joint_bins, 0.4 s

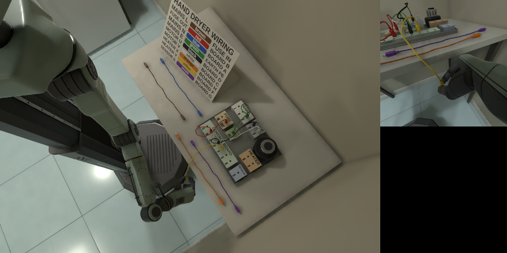R joints 77 3 79 46 -97 -51, 310 -244 799, 7 63 -77, 98 -19 -7, 0, tips 19 45 148, 22 69 150, 8 53 76, -13 51 68. Torso joints 750. Base. Camera 416 -348 2045, -5 28 -96, 99 -9 -8

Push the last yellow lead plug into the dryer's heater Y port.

120 129 198 128 101 188 0 128 128 128 128 128 128 128 128 128 128 128 128 128 128 128 128
